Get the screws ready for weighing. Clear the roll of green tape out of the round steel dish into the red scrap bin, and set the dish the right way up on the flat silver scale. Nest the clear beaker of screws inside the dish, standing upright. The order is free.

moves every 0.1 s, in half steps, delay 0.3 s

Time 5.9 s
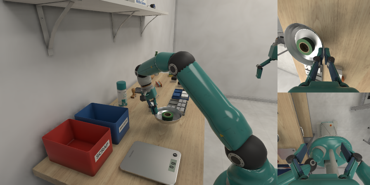C523 R638554401500600500593500463096e671514340 L519609436528595488412531535005e538532384

L458482424
L452490414
L452494410
L452498410
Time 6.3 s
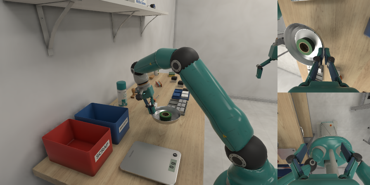C523 R638554401500600500593500463096e671514340 L514603425529595489412531535005e538528377

L453502413
L454504415
L453506413
L455508412
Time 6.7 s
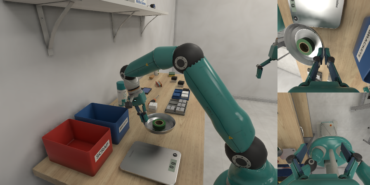C523 R638554401500600500593500463096e671514340 L503603405529595489412531535005e538524368

L459514415
L463524422
L479538448
L491548478
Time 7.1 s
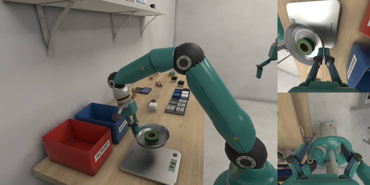C523 R638554401500600500593500463096e671514340 L493605386529595489412531535005e536523363

L498542494
L498530501
L500514500
hold
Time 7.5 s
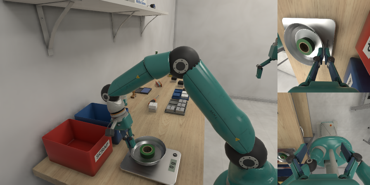C523 R638554401500600500593500463096e671514340 L489614377529595488412531535005e532525361

hold
hold
L500496500500500500516
hold
hold
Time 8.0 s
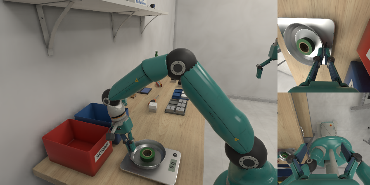C523 R638554401500600500593500463096e671514340 L489618377529595488412531535005e531526361

hold
hold
hold
hold
hold
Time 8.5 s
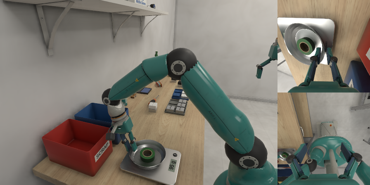C523 R638554401500600500593500463096e671514340 L489618377529595488412531535022e531526361

L494482500500500500540
L490464502500500500540
L501452497502504506540
L517448493505510513540
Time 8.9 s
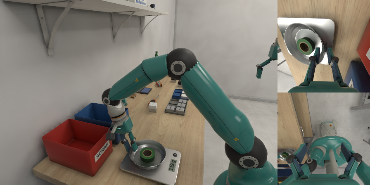C523 R638554401500600500593500463096e671514340 L489618377529595488412531535022e531526361

L543452484507520523540
L564462478509528531534
L568472476509528531500
L556482479506522526500
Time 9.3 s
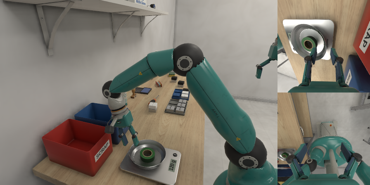C523 R638554401500600500593500463096e671514340 L490609376524597489412526539048e537522359

L539496484502514516500
L524506490501508508500
L512504497
L504498498500502500500
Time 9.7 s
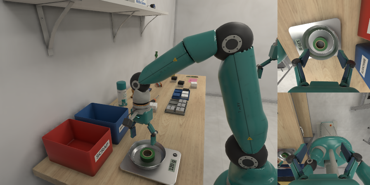C523 R638554401500600500593500463096e671514340 L503603372499600493418504557082e561510350

hold
hold
L498518501
L498538501
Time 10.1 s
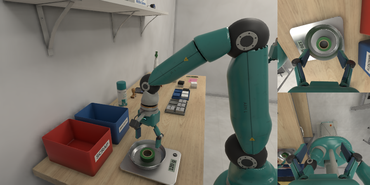C523 R638554401500600500593500463096e671514340 L507604370495600493420500560082e565509347

L497550499
L496552495
L498544496
L499532498
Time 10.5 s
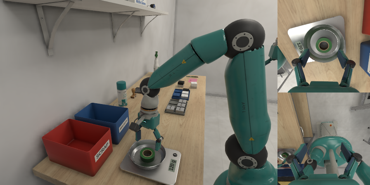C523 R638554401500600500593500463096e671514340 L507609370495600493420500560082e562509349

L499516498
L499504498
hold
L500496500
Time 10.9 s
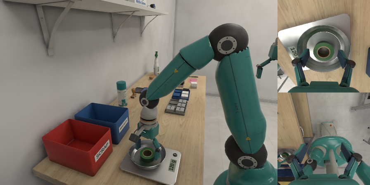C523 R638554401500600500593500463096e671514340 L506619370495600493420500560082e556511352

L500496500500500500464
hold
hold
hold
hold
